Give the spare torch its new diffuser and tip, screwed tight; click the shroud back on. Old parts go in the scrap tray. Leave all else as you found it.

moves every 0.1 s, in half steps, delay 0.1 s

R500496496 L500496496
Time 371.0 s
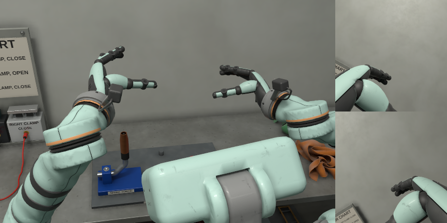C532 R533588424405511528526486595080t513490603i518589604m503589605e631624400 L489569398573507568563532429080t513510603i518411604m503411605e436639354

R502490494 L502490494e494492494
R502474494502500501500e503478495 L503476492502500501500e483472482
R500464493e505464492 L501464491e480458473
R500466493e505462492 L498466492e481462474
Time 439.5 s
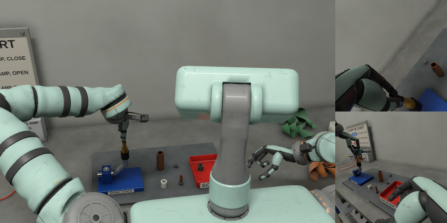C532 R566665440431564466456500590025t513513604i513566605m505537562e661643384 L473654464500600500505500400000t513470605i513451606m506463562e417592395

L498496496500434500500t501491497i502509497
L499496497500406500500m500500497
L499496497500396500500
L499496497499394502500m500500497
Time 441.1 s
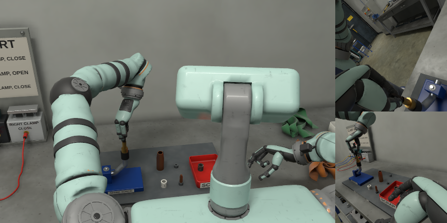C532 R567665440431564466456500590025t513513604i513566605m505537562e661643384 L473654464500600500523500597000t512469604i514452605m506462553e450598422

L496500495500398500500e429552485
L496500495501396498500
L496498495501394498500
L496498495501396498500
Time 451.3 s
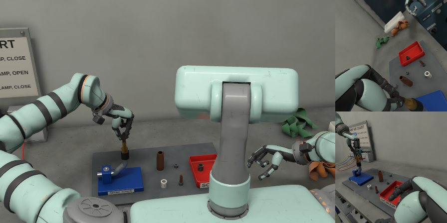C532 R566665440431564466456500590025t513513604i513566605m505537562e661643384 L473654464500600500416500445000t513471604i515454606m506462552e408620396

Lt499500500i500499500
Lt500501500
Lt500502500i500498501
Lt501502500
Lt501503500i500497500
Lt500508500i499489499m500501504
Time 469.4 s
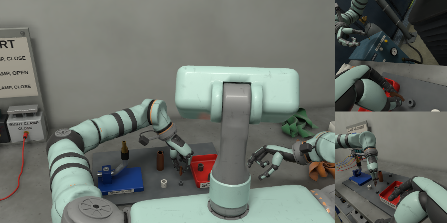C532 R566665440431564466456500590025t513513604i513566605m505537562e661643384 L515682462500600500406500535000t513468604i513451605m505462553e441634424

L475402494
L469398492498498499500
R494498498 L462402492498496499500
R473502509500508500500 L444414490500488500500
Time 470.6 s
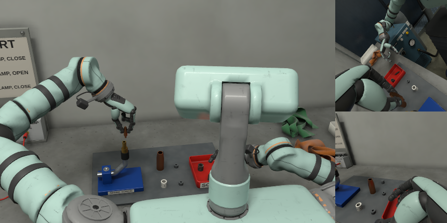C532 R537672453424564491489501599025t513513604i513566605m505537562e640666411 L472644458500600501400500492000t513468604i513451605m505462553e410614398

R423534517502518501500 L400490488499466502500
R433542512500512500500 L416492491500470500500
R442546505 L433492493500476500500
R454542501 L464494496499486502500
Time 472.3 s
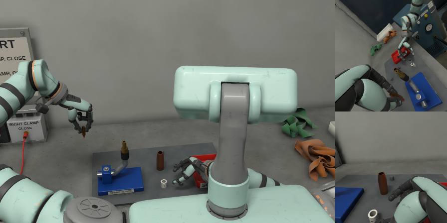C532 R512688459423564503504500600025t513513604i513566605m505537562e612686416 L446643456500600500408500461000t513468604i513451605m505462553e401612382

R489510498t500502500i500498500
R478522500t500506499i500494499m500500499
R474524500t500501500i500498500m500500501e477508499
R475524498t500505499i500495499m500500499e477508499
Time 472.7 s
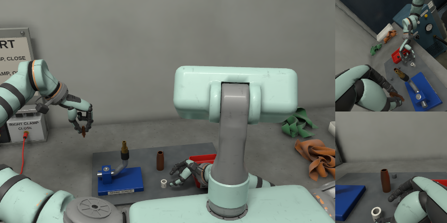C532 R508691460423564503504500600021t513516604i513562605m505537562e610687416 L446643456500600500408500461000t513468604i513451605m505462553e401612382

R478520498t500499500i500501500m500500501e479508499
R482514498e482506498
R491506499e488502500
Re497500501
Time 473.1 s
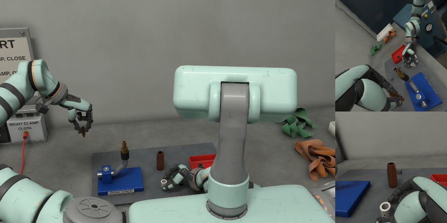C532 R503696460424564503504500600020t513516604i513562605m505536563e605689415 L445643456500600500408500461000t513468604i513451605m505462553e401612382

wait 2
Rt500504500i500496500
hold
Ri500496500
Rt500503500i500496500
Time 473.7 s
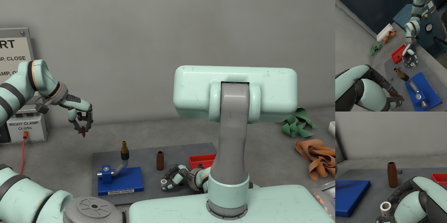C532 R503696460423564503504500600017t513518604i513560605m505537563e605689415 L445643456500600500408500461000t513468604i513451605m505462553e401612382

Rt500503500i500496500
Ri500496500
Rt500503500i500496500
Rt500503500i500496500
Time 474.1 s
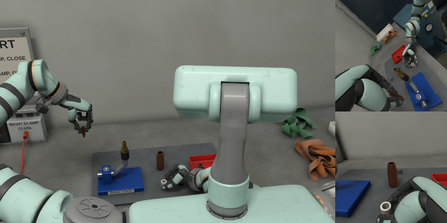C532 R503696460423564503504500600012t513521604i513556605m505537563e605689415 L445643456500600500408500461000t513468604i513451605m505462553e401612382

Rt500503500i500496500
Rt499503500i500496500
Rt500501500i500501500
Rt500503500i500497499m500500499
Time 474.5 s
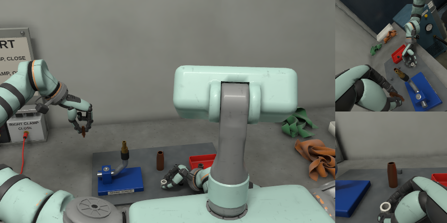C532 R503696460423564503504500600008t513524604i513552605m505537563e605689415 L445643456500600500408500461000t513468604i513451605m505462553e401612382

Rt501507498i501493497m500500497
Ri501492497
R501492498t500507498i501492498m500500497
R502484497m500500497
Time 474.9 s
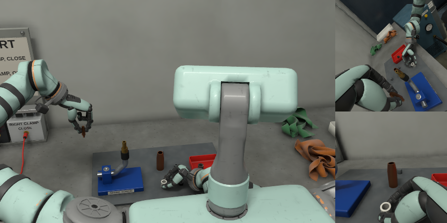C532 R503696460423564503504500600007t513524604i513551605m505537561e605689415 L445643456500600500408500461000t513468604i513451605m505462553e401612382

R501470498
R498456499502498501500m500500497
R497438501502496501500t501508498e494476532
R494418501501494503500e489466543
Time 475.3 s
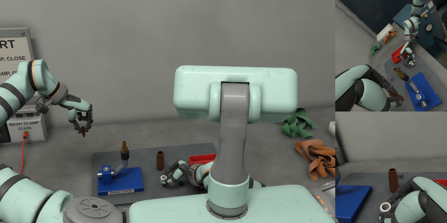C532 R503690460423564503503500600007t513524604i513551605m505537557e604688417 L445643456500600500408500461000t513468604i513451605m505462553e401612382

R493408500499492502500m500500498e484460547
R493402500501492503500e481454547
R490402501500492504500
R486404500501492503500m500500498
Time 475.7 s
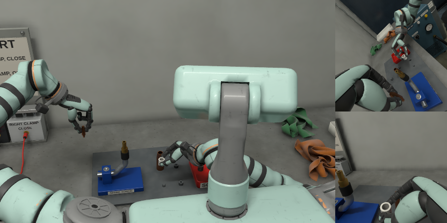C532 R501671460422563499498500600007t513525604i513551605m506537555e601679427 L445643456500600500408500461000t513468604i513451605m505462553e401612382

R475418503501492503500
R457438503501494503500
R446460506499496502500
R444482506
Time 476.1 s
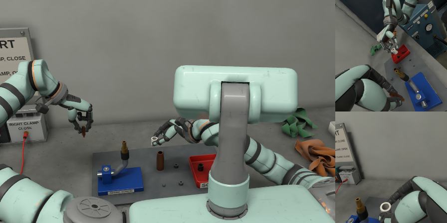C532 R494654461421561494493500600007t513525604i513551605m506537553e592669436 L446643456500600500408500461000t513468604i513451605m505462553e401612381

R445496505
R447502504502500501500
R449506505
R452506505
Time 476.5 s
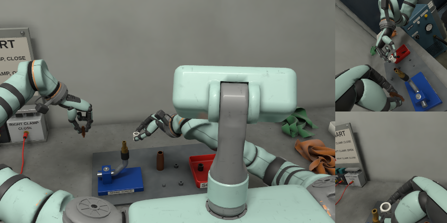C532 R481652463421561493491501600006t513525604i513551605m506537553e581666438 L445643456500600500408500461000t513468604i513451605m505462553e401612381

R467506503
R488502500
R501498498
hold
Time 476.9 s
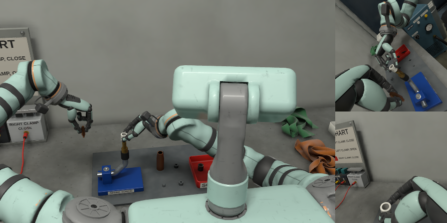C532 R474653464421561493491500600006t513525604i513551605m506537553e574665437 L445643456500600500408500461000t513468604i513451605m505462553e401612382

hold
hold
R500502500500500496500
R499506502501500491500
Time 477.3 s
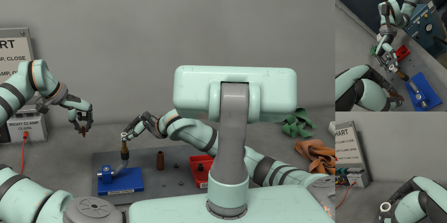C532 R474653464421561493492500600006t513525604i513551605m506537553e574665437 L446643456500600500408500461000t513468604i513451605m505462553e401612381

R500506500
R502504497
R504502498500500500500
R504502498
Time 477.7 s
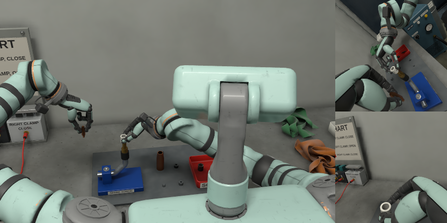C532 R473655464424564494492500600006t513525604i513551605m506537553e574665437 L445643456500600500408500461000t513468604i513451605m505462553e401612381

R502502497
R501502498
R503502499t502508498m500501499
hold
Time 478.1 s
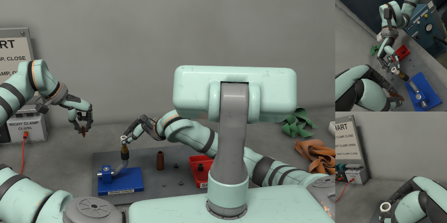C532 R473657464424564494492500600006t513525604i513551605m506537553e574665437 L445643456500600500408500461000t513468604i513451605m505462553e401612381

hold
R502496497
hold
R502504497502500501500e505498503
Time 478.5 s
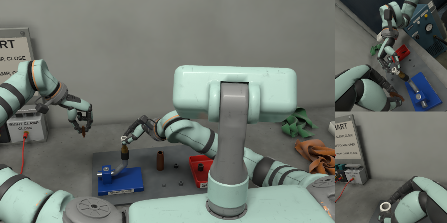C532 R473657464424564493492500600007t514525604i513551605m506538552e574665437 L445643456500600500408500461000t513468604i513451605m505462553e401612381

R502512497e507504500
R504516498503500502500
R502514497504500500500
R502508497
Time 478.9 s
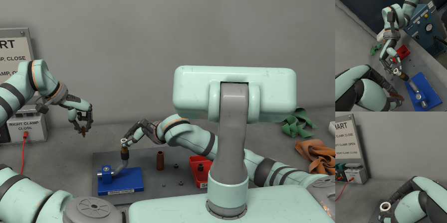C532 R473660464423564494492499600007t514525604i513551605m506538552e575667437 L445643456500600500408500461000t513468604i513451605m505462553e401612382

hold
hold
Rt500505499i501495499
Rt500502500i500498500 Lt500492497
Rt500499500i500501500
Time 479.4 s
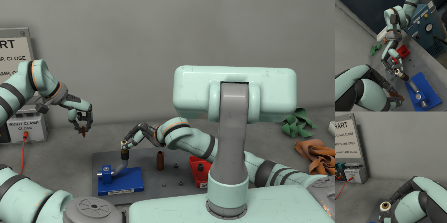C532 R473661464423564495492498600007t514525604i513551605m506538552e576668436 L445643456500600500408500461000t513468604i513451605m505462553e401612381

Rt500499500
Rt500498500i500502500
Rt500497500i500502500
Rt500494500i500507500m500500501
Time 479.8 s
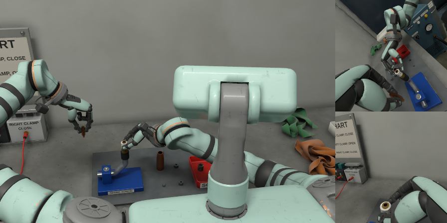C532 R473661464423564495492498600009t514523604i513553605m506538552e575668436 L445643456500600500408500461000t512468604i513452605m505462553e401612381

Rt500489500i500512500m500500502
Rt500490500i500513500m500499507
R503496499t499493500m500499507
Rm500499506
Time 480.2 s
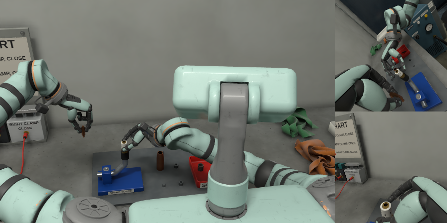C532 R473661464423564495492498600024t514514604i513564606m506537555e575668436 L445643456500600500408500461000t512468604i513452605m505462553e401612381

Rm500500504
hold
hold
R507494497
R520482499
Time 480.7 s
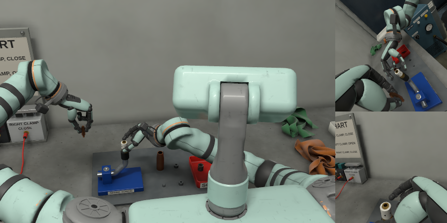C532 R473661464423564495492498600029t513511604i513568605m506537562e575668436 L445643456500600500408500461000t512468604i513452605m505462553e401612382

R538472500
R557476508499502502500
R573490516499506502500 L507498500
R582518524499510502500 L529500507
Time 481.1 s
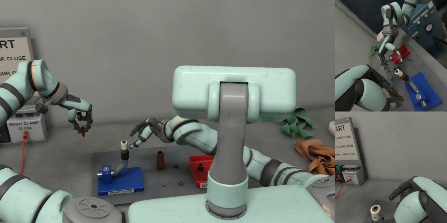C532 R481657465423564496493498600029t513511604i513568605m506537562e581667437 L445643456500600500408500461000t512468604i513452605m505462553e401612382

R585542531499514502500e575528479 L552504512
R585552534499516502500 L567508517
R583552534499516502500 L575510520
R573558535499516502500 L578512519
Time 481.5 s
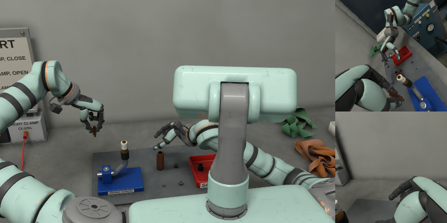C532 R497664471422563502501498600029t513511604i513568605m506537562e597673433 L453644458500600499408500461000t512468604i513452605m505462553e404614387

R554562530497514501500 L572514518
R520554520 L558516513t502491498
R488544511500504500500 L541516507
R482524503 L521510501
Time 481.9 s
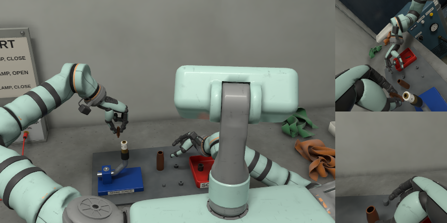C532 R510678479422562509512500599029t513511604i513568605m506537562e606679425 L470648463500600499408500461000t512468604i513452605m505462553e409616396

L506502499
hold
hold
hold
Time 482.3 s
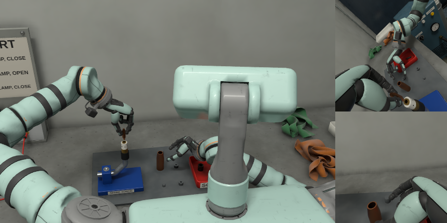C532 R508682480422562510513500599029t513511604i513568605m506537562e604681425 L473650464500600500408500461000t513468605i513451605m505462553e410617398

hold
L501504498
L501512498
L501510498
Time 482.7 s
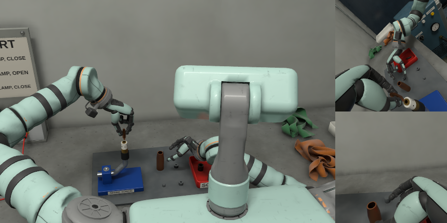C532 R508682480422562510513500599029t513511604i513568605m506537562e604681425 L473651464500600500408500461000t513468605i513451605m505462553e409617398

L501506498
L501504498
L501504498
hold
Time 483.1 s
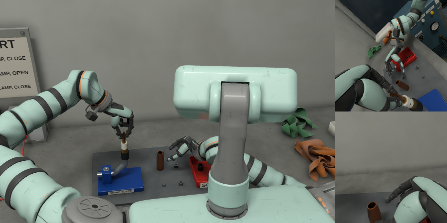C532 R508682480422562510513500599029t513511604i513568605m506537562e604681425 L473653464500600499408500461000t513469605i513452605m505462553e409618398

hold
L502500497
L502500497502506501500
L502500497502544501500
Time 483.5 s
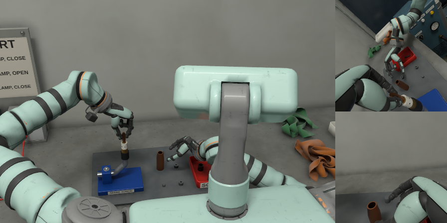C532 R508682480422562510513500599029t513511604i513568605m506537562e604681425 L473653464500600500408500462000t512469605i513452605m505462553e409618398

L502500497500584500500
L503500499498600499500
L503500499499604502500
L502500497499604502500
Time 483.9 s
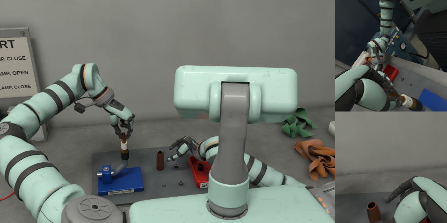C532 R508682480422562510513500599029t513511604i513568605m506537562e604681425 L472654464500600500403500522000t513468605i513451605m505462553e416618406

L502500497499604502500
L502500497500604500500
L502498497500604500500
L502498497501604503500
